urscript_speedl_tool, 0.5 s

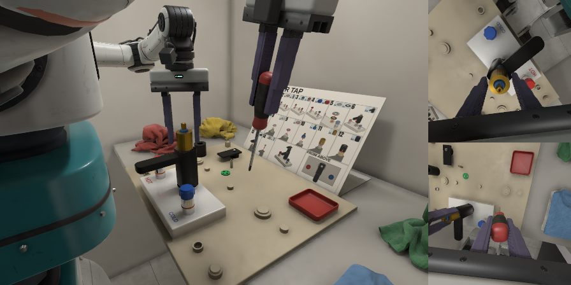R 85 79 389, -11 98 18, 52 21 -83, 29. L -79 194 535, -1 100 0, -100 -1 -4, 54. Base. Camera 382, -1 36 93, 100 2 0

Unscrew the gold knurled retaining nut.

speedl(in_tool([0.000, 0.000, 0.000, 0.00, 0.00, 0.00]), a=5) # right
rq_move(254) # right
speedl(in_tool([0.000, 0.000, 0.000, 0.00, 0.00, 0.00]), a=5) # left
rq_move(168) # left
set_base([0.000, 0.000, 0.000])
